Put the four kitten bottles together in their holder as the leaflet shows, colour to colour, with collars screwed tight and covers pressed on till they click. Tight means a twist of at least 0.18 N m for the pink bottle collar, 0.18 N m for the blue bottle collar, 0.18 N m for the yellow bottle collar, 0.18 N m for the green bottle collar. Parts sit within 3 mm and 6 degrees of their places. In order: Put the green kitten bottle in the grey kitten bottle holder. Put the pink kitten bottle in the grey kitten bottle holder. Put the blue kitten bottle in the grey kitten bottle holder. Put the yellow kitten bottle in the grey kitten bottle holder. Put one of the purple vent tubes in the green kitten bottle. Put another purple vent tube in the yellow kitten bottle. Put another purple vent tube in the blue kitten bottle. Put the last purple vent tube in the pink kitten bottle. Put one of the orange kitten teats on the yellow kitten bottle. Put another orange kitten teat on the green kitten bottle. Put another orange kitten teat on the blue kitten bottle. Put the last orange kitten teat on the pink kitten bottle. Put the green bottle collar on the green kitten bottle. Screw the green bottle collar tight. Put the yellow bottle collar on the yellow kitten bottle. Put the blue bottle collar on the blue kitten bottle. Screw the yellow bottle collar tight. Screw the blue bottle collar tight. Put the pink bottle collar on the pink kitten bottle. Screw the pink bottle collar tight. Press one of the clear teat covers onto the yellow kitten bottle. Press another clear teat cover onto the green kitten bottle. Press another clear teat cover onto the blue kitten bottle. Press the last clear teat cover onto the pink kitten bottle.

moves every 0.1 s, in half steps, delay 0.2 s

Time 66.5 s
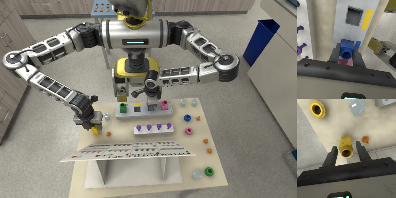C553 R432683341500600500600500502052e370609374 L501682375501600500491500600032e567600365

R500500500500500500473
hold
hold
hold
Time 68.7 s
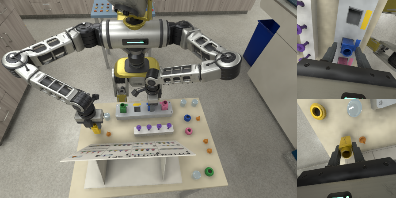C553 R435680343500600500600500503032e371608373 L502678374500600500490500599052e569598366

R596474543500496500500 L547446408500500500491
R598478547500496500500e576490448 L553462401
R597480549500496498500e584486452 L551472405
R595484553502496498500 L540480426
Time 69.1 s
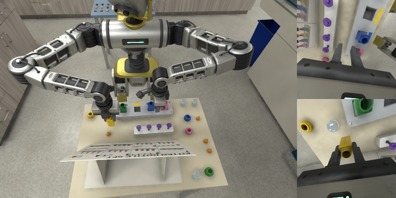C553 R454674351500600500600500505032e382607363 L509664359500600501490499600024e577592373

R593486557502496500500 L527484449
R583492562500496500500 L513490475
R571498561 L504496492
R547504552500498498500 L500500500
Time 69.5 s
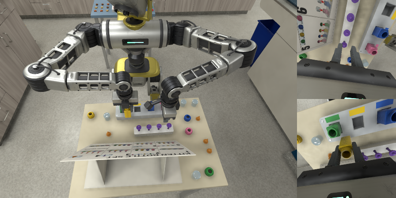C553 R474671363499600500600501508032e401605354 L517660345500600501490499600024e581592375

R524508539
R507506522
hold
R500500500
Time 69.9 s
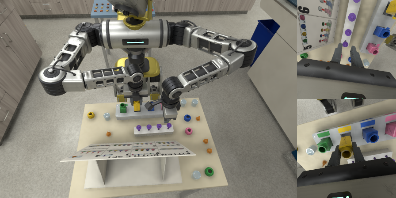C553 R483672373500600499600500510032e414606350 L517660345500600501490499600024e581591376

hold
R500502500
R500516500
R500530500
R500536500
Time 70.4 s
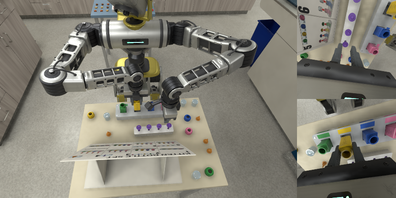C553 R483672373500600500600500510032e415606350 L517660345500600500490500600024e581591376

R500534500
R500530500
R500524500
R500514500
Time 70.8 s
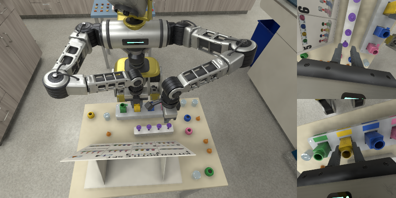C553 R483679373500600500600500510032e415610350 L517660345500600500490500600024e581591376

R500504500
hold
hold
R500502500500500500520
R500500500 L500502502
